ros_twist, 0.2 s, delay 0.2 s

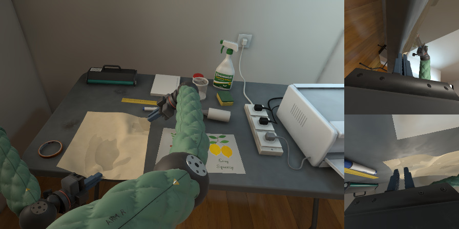R 817 300 46, -50 51 -70, -71 -70 0, 14. L 500 188 13, 93 25 -26, 21 21 95, 2. Camera 348 -307 685, 55 55 -63, 74 -67 6

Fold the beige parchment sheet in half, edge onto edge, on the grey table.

right_twist: {linear: {x: -0.001, y: 0.004, z: 0.002}, angular: {x: 0.00, y: 0.00, z: 0.00}}
right_gripper: {position: 0.014}
left_twist: {linear: {x: -0.002, y: -0.004, z: -0.010}, angular: {x: 0.05, y: -0.08, z: 0.00}}
left_gripper: {position: 0.000}
